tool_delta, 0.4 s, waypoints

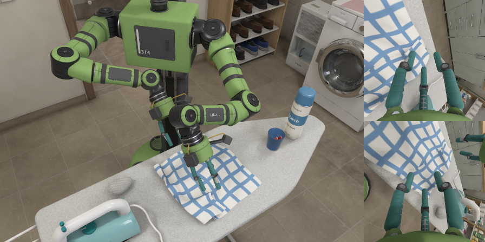R -13 785 698, 43 68 -60, 40 -74 -55, 49. L 89 774 509, 38 82 -44, 54 -58 -61, 45. Camera 1757, 0 71 71, 100 0 0

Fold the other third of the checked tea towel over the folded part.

R609469520505502498503 L632524548483513484505
